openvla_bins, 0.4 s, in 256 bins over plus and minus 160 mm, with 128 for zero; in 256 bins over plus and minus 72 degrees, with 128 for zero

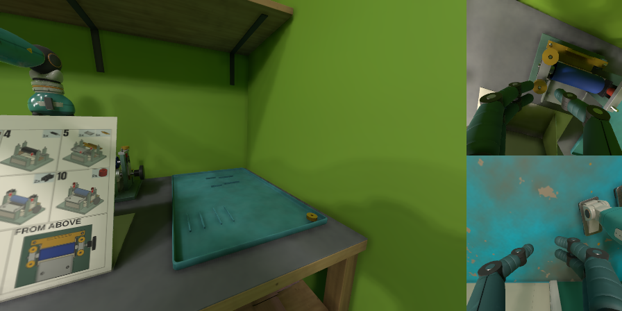R 99 776 -323, 0 98 19, -41 -17 90, 33, tips 0 -26 146, 12 24 147, -12 24 147. L -526 -33 475, 0 98 20, 78 -13 62, 32, tips 0 25 145, 12 -24 146, -12 -25 147. Base. Head 46 11. Camera 1047, 0 -98 -19

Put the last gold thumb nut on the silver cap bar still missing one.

128 128 128 128 128 128 67 128 128 128 128 128 128 128 128 128 200 119 127 130 121 126 65 128 128 128 128 128 128 128 128 128 128 128 128 128 128
